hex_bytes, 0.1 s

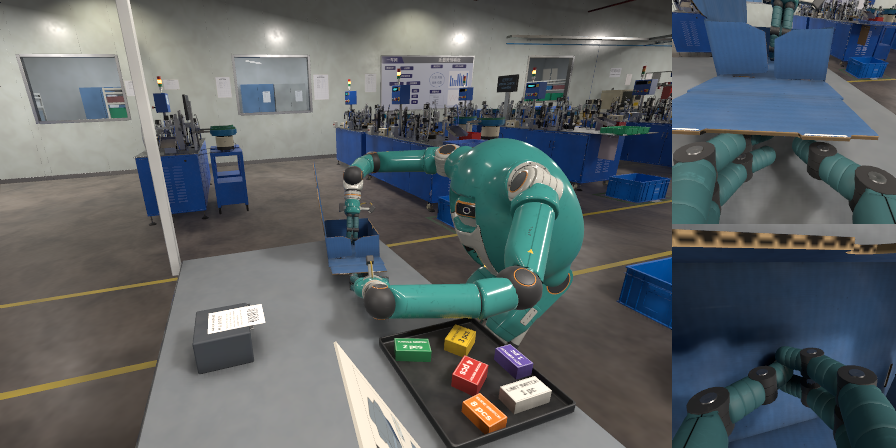R 38 469 1160, -7 92 -39, 9 -38 -92, 0, tips 0 -2 143, 12 2 144, -12 2 145. L 70 471 879, -5 27 96, 100 0 5, 12, tips 0 15 145, 12 -14 147, -12 -14 147. Base. Camera 1304, -1 33 94, 100 3 0

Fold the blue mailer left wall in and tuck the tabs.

8017F7819800800800FFF800800800800800800800800800800800800800800800E6A800800800800800800800800800800800800
